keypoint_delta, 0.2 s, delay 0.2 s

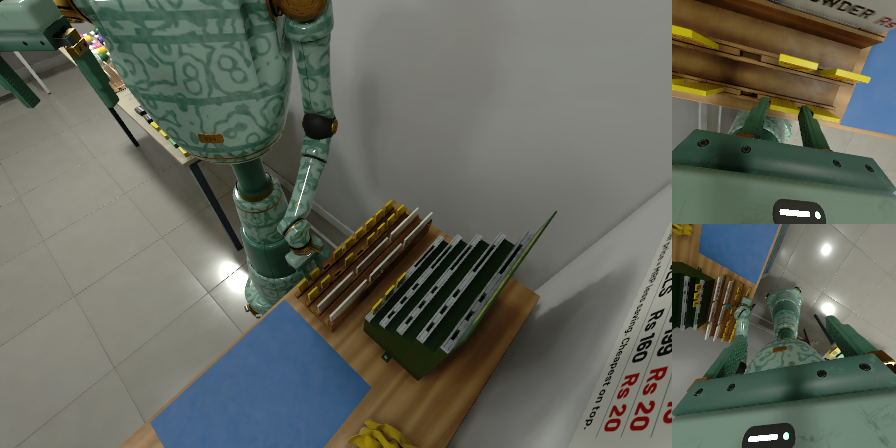R -389 244 400, 0 100 0, -100 0 3, 110. L -101 902 446, 17 97 -16, -69 0 -72, 43. Base. Camera 959, -3 82 57, 100 3 0

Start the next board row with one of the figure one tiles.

L500500499529500531471500471 B500500500
